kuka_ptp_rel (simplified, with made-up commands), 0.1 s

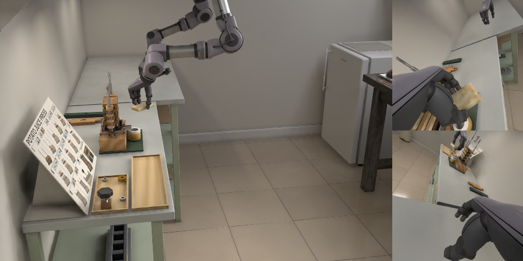R joints -21 29 91 68 -56 -78, 269 -355 78, 0 0 -100, 50 87 0, 68, tips 15 5 125, 24 89 125, 5 88 125, -11 40 66, -27 38 59. L joints -21 18 110 46 -62 -52, 316 269 149, 0 -1 -100, -64 77 0, 43, tips 15 -18 124, 23 -75 125, 5 -75 125, -12 -43 56, -28 -40 51. Torso joints 710. Base. Camera 312 2096 757, -11 -92 -37, -99 13 -2

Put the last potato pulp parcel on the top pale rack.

R: PTP_REL {A1 0.04, A2 -0.03, A3 -0.05, A4 0.12, A5 -0.03, A6 -0.17}
R: GRIP(68.5)
L: PTP_REL {A1 -0.30, A2 0.04, A3 1.15, A4 -2.40, A5 1.12, A6 5.19}
L: GRIP(28.0)
